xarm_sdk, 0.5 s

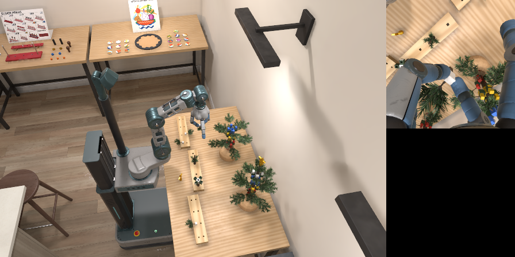R 468 104 364, 0 0 -100, 100 10 0, 8, tips 0 -14 157, 97 0 156, 0 13 157, -98 0 155. Base. Camera 303 -984 1665, 7 63 -77, 99 -12 -1
arm.set_servo_cartesian([467.6, 103.7, 364.5, -179.8, -0.3, 95.6])
arm.set_gripper_position(44)
arm.move_thumb(0.0, -13.9, 156.9)
arm.move_index(96.8, 0.0, 155.8)
arm.move_middle(0.0, 13.3, 156.9)
arm.move_ring(-97.6, 0.0, 155.4)
base.move(0.0, 0.0, 0.0)

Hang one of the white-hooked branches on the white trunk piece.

arm.set_servo_cartesian([464.7, 36.4, 355.1, -179.6, 0.2, 54.1])
arm.set_gripper_position(0)
arm.move_thumb(0.0, -1.5, 150.4)
arm.move_index(96.9, 0.0, 155.7)
arm.move_middle(0.0, -6.5, 145.0)
arm.move_ring(-97.3, 0.0, 155.6)
